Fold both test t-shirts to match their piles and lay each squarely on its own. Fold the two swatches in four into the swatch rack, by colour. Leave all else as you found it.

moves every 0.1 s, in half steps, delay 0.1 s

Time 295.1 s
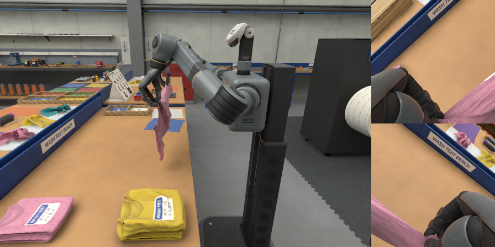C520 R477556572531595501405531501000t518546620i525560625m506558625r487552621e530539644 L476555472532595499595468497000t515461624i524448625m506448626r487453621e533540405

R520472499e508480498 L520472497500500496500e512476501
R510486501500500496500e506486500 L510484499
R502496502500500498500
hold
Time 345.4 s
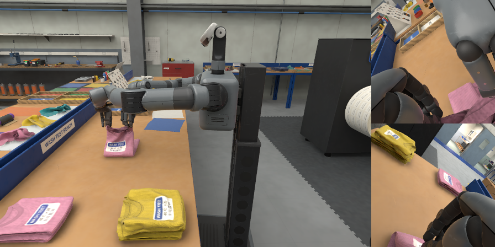C520 R427611548496599487478487403000t517543621i524556625m506556624r487551621e495573640 L396612548500600500519500402000t517454620i524444624m506445624r487448621e455553457

R498532554490500500500 L498532550500498502500
R500536552490500500500 L500536550500496502500
R500540550492500502500 L500538550
R500540548492500502500 L498536548502498500500
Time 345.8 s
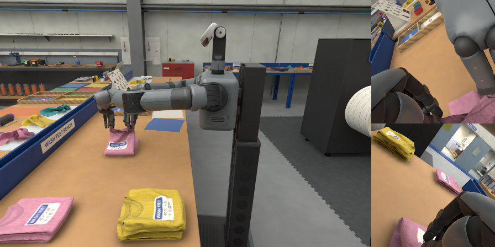C520 R427617560495598480478479405000t517543621i524556625m506556624r487551621e503575644 L396619559500600500521500402000t517454620i524444624m506445624r487448621e454557467

R498538546492500502500e524506511 L498536546502496500500
R498538542492500502500e522510507 L498536544e502514550
R498538542490500500500e522518503 L500538542500498502500
R500542542490500500500 L500538542500496502500
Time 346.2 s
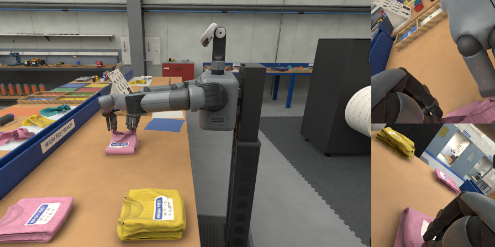C520 R426627571493596473479472406000t517543621i524556625m506556624r487551621e510579647 L395628570501600500523500403000t517454620i524444624m506445624r487448621e454562481

R500544538492500502500 L502540540
R499536530494500502500 L501536532
R499526522496502500500 L499528520500498500500
R500514510498500500500 L498514508
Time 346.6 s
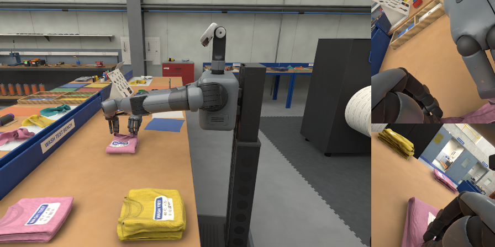C520 R426635578492594467479466408000t517543621i524556625m506556624r487551621e513583646 L395635578500600500524500403000t517454620i524444624m506445624r487448621e456566489

R502504502
R502500500500500500500
hold
hold
